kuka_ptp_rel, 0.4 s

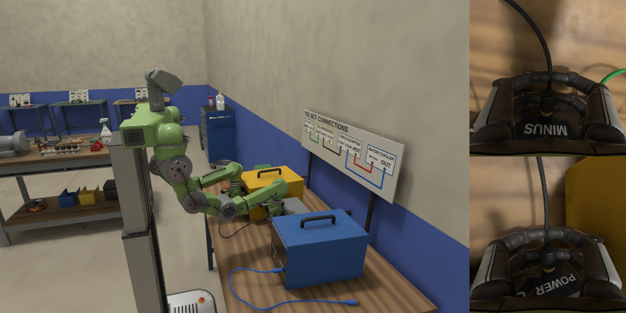R joints -15 19 27 55 159 120 69, 559 22 47, -4 34 -94, 3 94 34, 0, tips 18 -10 130, 18 5 130, -18 17 129, -18 -18 129. L joints -2 -33 60 81 54 -139 -27, 394 184 43, -2 -1 -100, -13 99 -1, 0, tips 18 11 130, 18 -5 130, -18 -16 129, -18 18 129. Torso joints 745. Base. Camera 112 -1139 877, 20 92 -35, 97 -22 -2

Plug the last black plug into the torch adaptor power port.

R: PTP_REL {A1 0.36, A2 4.21, A3 -2.56, A4 -3.59, A5 1.33, A6 -2.40, A7 0.39}
L: PTP_REL {A1 0.42, A2 3.64, A3 -0.81, A4 -3.16, A5 -0.29, A6 0.40, A7 -0.72}
SET_base({forward -0.4, left -0.2, turn_left -0.01})
